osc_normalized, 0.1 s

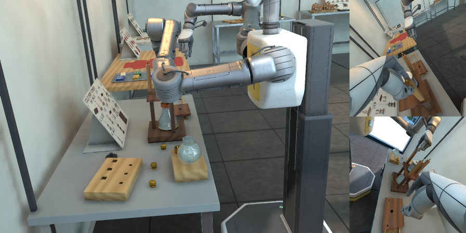R 363 -561 343, 0 0 -100, 45 89 0, 18, tips 15 27 134, 17 75 135, 7 47 80, -11 44 71. L 478 -191 371, -16 -6 -98, -13 99 -4, 6, tips 16 -35 134, 18 -64 135, 7 -49 68, -11 -47 60. Base. Camera 456 1425 727, 1 -94 -35, -100 2 -7

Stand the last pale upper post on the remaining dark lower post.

[0.000, 0.000, 0.000, 0.000, 0.000, 0.000, 0.65, 0.000, 0.000, 0.000, 0.000, 0.000, 0.000, 0.000, 0.000, 0.000, 0.000, 0.000, 0.000, 0.000, 0.000, 0.000, 0.000, 0.000, 0.000, 1.00, 0.000, 0.000, 0.000, 0.000, 0.000, 0.000, 0.000, 0.000, 0.000, 0.000, 0.000, 0.000, 0.000, 0.000, 0.000]
